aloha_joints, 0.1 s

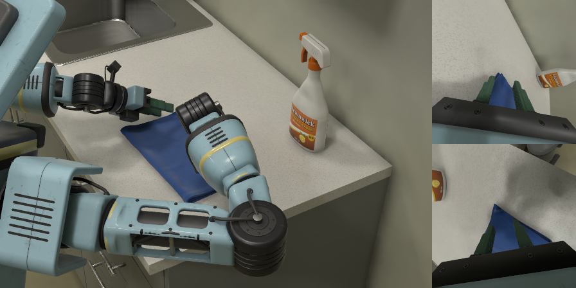R joints 81 90 -44 129 75 -85 -47, 430 -443 47, 36 -14 -92, -93 4 -37, 40. L joints 112 -8 -90 67 -137 38 -88, 621 -244 39, 58 -64 -50, -30 -74 60, 40. Torso joints 379. Camera -677 -712 1007, 76 19 -61, 26 -97 1
[1.955, -0.135, -1.578, 1.172, -2.383, 0.666, -1.540, 0.36, 1.408, 1.565, -0.760, 2.254, 1.306, -1.486, -0.817, 0.36, 0.379]

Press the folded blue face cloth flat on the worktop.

[1.955, -0.135, -1.578, 1.172, -2.383, 0.666, -1.540, 0.41, 1.408, 1.565, -0.760, 2.254, 1.306, -1.486, -0.817, 0.41, 0.379]
